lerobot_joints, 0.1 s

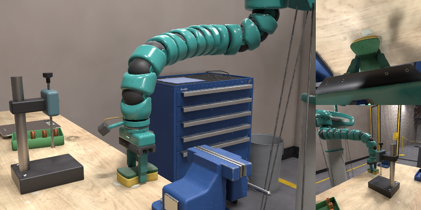R joints 33 30 -30 -2 0 -27 26, 724 -62 16, 0 0 -100, 0 -100 0, 44. Torso joints 725. Camera 1131 670 371, -53 -82 -20, -84 54 -1
{"j1.pos": 33.1, "j2.pos": 30.0, "j3.pos": -29.7, "j4.pos": -2.1, "j5.pos": -0.3, "j6.pos": -27.1, "j7.pos": 26.3, "grip.pos": 40, "t1.pos": 725.1}

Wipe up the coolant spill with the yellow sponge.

{"j1.pos": 31.7, "j2.pos": 29.8, "j3.pos": -29.3, "j4.pos": -2.0, "j5.pos": -0.5, "j6.pos": -27.2, "j7.pos": 26.9, "grip.pos": 38, "t1.pos": 724.9}
